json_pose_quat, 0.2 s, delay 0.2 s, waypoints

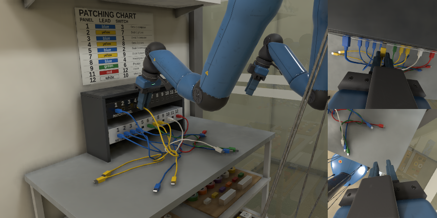R 385 -338 220, 39 8 -92, 56 -81 17, 24. L 630 78 204, 39 0 -92, 0 -100 0, 14. Base. Camera -140 761 437, 67 -70 -24, -73 -69 -4
{"right": {"position": [0.385, -0.338, 0.220], "rotation": [0.025, 0.930, 0.308, 0.199], "gripper": 0.024}, "left": {"position": [0.630, 0.078, 0.204], "rotation": [0.000, 0.980, -0.002, 0.200], "gripper": 0.014}, "base": [0.000, 0.000, 0.000]}

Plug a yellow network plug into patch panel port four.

{"right": {"rotation": [0.027, 0.930, 0.309, 0.199]}, "left": {"position": [0.632, 0.081, 0.203], "rotation": [0.000, 0.986, -0.001, 0.168], "gripper": 0.000}}
